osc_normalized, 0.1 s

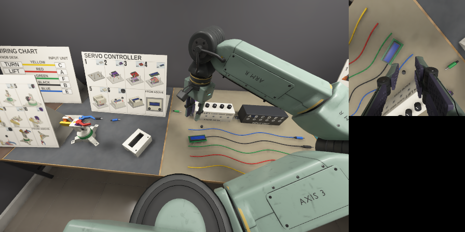R 557 -37 138, -1 0 -100, 70 71 0, 28. Base. Camera 234 8 480, 66 7 -75, 10 -99 0

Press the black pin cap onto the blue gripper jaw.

[0.064, -0.084, -0.083, 0.000, 0.003, 0.235, 0.53, 0.000, 0.000, 0.000]
